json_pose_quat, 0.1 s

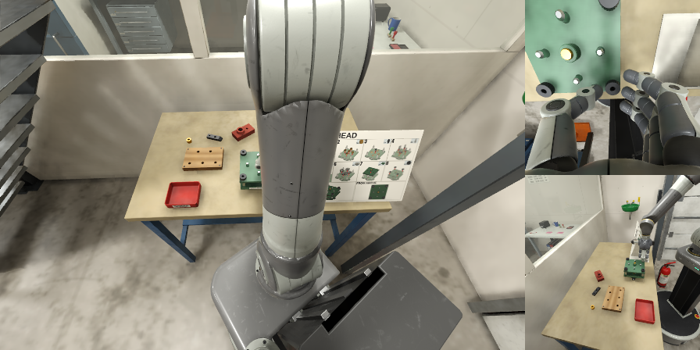R 353 -204 136, -1 0 -100, -63 -78 0, 31, tips 0 -28 176, 30 26 178, 0 25 177, -30 25 177. Base. Head -36 55. Camera -1 114 795, 46 -34 -82, -59 -81 0
{"arm": {"position": [0.353, -0.204, 0.136], "rotation": [0.000, 0.943, -0.333, -0.003], "gripper": 0.031, "thumb": [0.000, -0.028, 0.176], "index": [0.030, 0.026, 0.178], "middle": [0.000, 0.025, 0.177], "ring": [-0.030, 0.025, 0.177]}, "base": [0.000, 0.000, 0.000], "head": [-0.629, 0.960]}

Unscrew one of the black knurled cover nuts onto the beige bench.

{"arm": {"position": [0.352, -0.204, 0.125], "rotation": [0.000, 0.943, -0.333, -0.001], "thumb": [0.000, -0.029, 0.176], "index": [0.030, 0.025, 0.178]}}
